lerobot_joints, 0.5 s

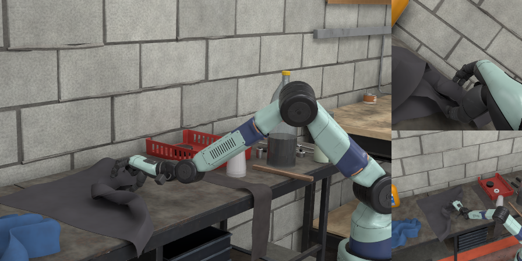R joints -10 46 -25 85 35 -29 -10, 782 -158 951, 63 -33 -70, 62 -33 71, 51, tips 15 14 124, 23 79 126, 7 80 125, -10 40 66, -21 39 59. Camera 687 1647 1524, -7 -97 -22, -100 7 2
{"j1.pos": -9.9, "j2.pos": 46.4, "j3.pos": -25.0, "j4.pos": 85.2, "j5.pos": 35.2, "j6.pos": -29.3, "j7.pos": -10.1, "grip.pos": 53, "thumb_x.pos": 14.8, "thumb_y.pos": 13.9, "thumb_z.pos": 124.3, "index_x.pos": 23.3, "index_y.pos": 79.5, "index_z.pos": 125.6, "middle_x.pos": 6.6, "middle_y.pos": 79.5, "middle_z.pos": 125.1, "ring_x.pos": -10.0, "ring_y.pos": 40.2, "ring_z.pos": 66.0, "little_x.pos": -21.5, "little_y.pos": 39.2, "little_z.pos": 59.5}

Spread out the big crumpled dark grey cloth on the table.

{"j1.pos": -8.0, "j2.pos": 50.3, "j3.pos": -25.4, "j4.pos": 78.6, "j5.pos": 36.3, "j6.pos": -26.1, "j7.pos": -10.9, "grip.pos": 53, "thumb_x.pos": 14.9, "thumb_y.pos": 13.8, "thumb_z.pos": 124.2, "index_x.pos": 23.3, "index_y.pos": 79.5, "index_z.pos": 125.6, "middle_x.pos": 6.5, "middle_y.pos": 79.5, "middle_z.pos": 125.1, "ring_x.pos": -10.0, "ring_y.pos": 40.2, "ring_z.pos": 66.0, "little_x.pos": -21.2, "little_y.pos": 39.2, "little_z.pos": 59.6}
